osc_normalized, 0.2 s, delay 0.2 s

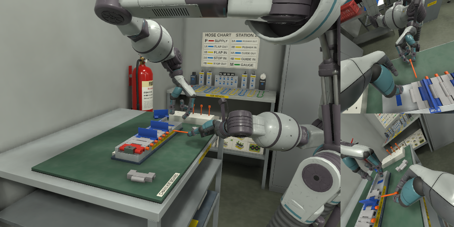R 417 141 56, 76 52 -40, 46 -86 -24, 0, tips 22 45 152, 24 72 154, 8 55 79. L 532 127 119, 11 29 -95, 71 64 28, 20, tips 21 -30 153, 22 -87 155, 9 -54 93. Base. Camera -385 861 424, 77 -58 -25, -59 -80 2

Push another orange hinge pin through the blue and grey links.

[0.027, 0.021, 0.000, 0.000, 0.000, 0.000, 1.00, 0.000, 0.000, 0.000, 0.000, 0.000, 0.000, 0.000, 0.000, 0.000, 0.000, -0.040, -0.012, -0.014, 0.034, -0.206, 0.66, 0.000, 0.000, 0.000, 0.000, 0.000, 0.000, 0.000, 0.000, 0.000, 0.000, 0.000, 0.000]
